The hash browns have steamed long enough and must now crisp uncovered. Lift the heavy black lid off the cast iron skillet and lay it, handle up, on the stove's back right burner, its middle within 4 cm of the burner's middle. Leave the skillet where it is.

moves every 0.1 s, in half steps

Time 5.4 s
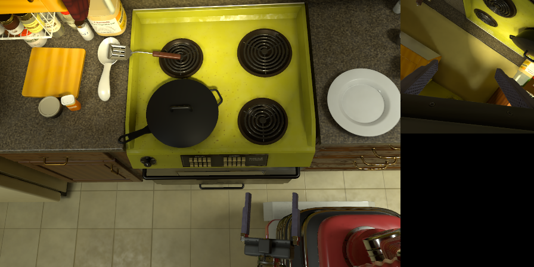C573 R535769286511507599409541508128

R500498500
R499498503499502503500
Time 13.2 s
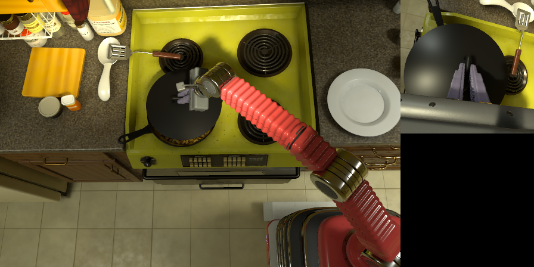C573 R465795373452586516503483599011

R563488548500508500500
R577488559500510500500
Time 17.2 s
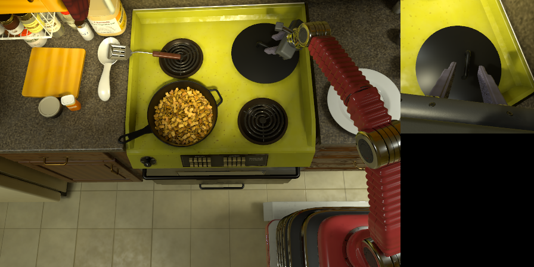C573 R547814433465586538550483585049

R524412476
R520418480
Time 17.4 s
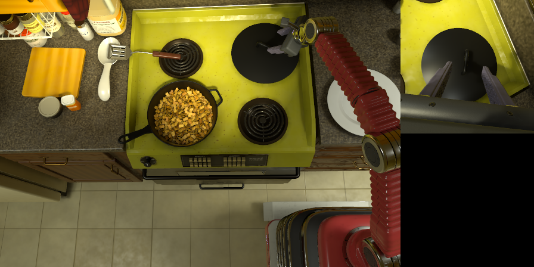C573 R550802430465586537550483585071

R514430483
R509446487
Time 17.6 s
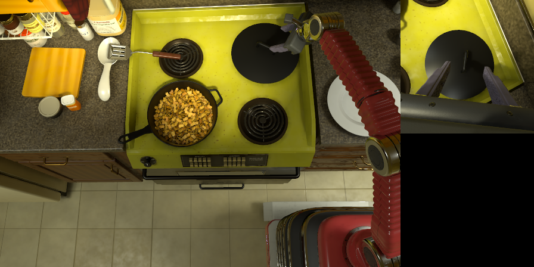C573 R551796428465586537550483585074

R507464492
R505480496
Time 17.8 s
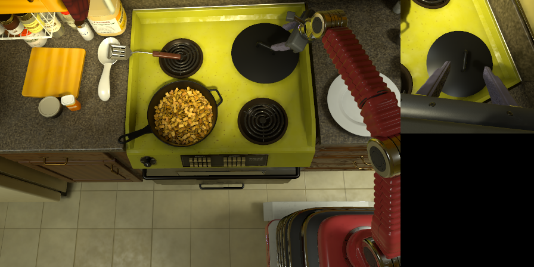C573 R552793427465586537550483585074

hold
R500496500
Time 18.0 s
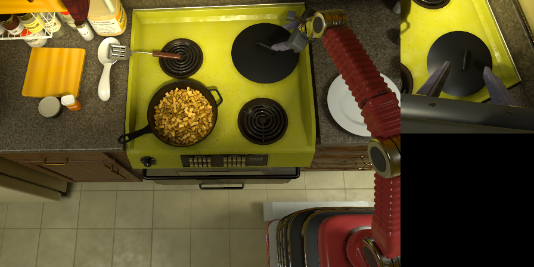C573 R552792427465586537550483585074

hold
hold
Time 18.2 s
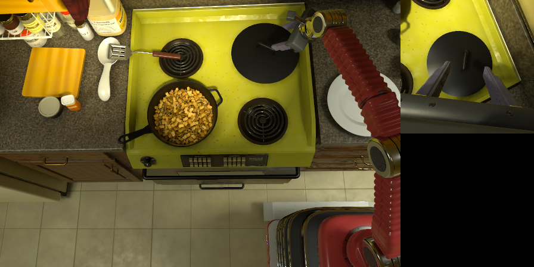C573 R552792427465586537550484585074

hold
hold
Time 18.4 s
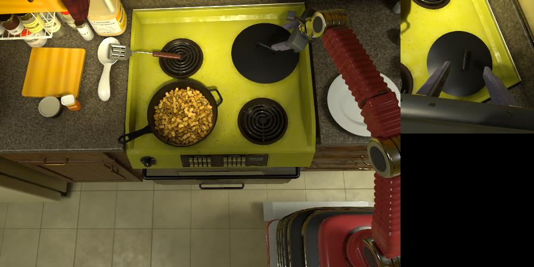C573 R552792427465586537550484585074

hold
hold
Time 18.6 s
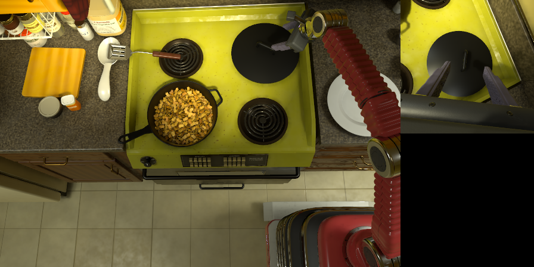C573 R552792427465586537550484585074

hold
hold
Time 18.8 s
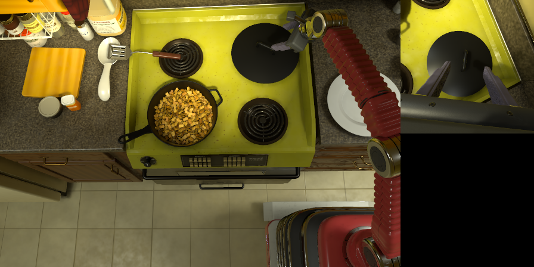C573 R552792427465586537550484585074

hold
hold
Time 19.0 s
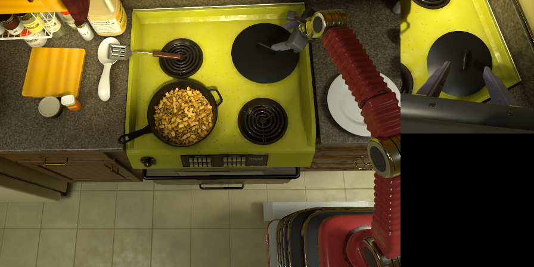C573 R552792427465586537550484585074

hold
hold
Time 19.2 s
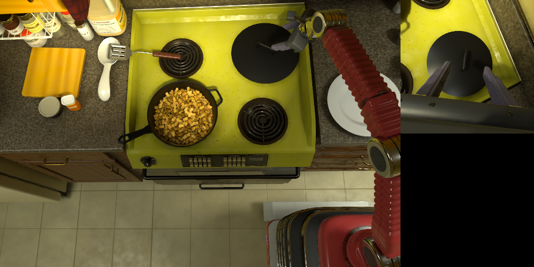C573 R552792427465586537550484585074

hold
hold
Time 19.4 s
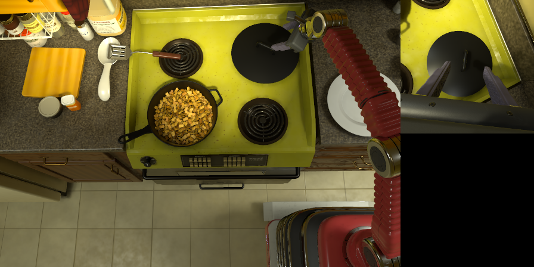C573 R552792427465586537550484585074

done
